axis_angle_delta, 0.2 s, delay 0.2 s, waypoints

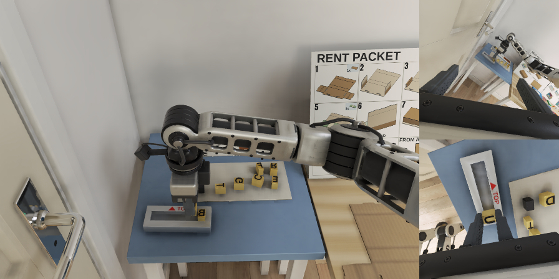R 396 -509 63, 0 0 -100, -1 -100 0, 23. L 413 57 307, 16 -94 -29, -89 -27 37, 110. Camera 317 -48 648, 5 -75 -66, -100 -4 -4

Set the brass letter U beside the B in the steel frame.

right position: 0.0 0.2 -0.4; gripper: 1.8
left position: 0.0 0.0 0.0
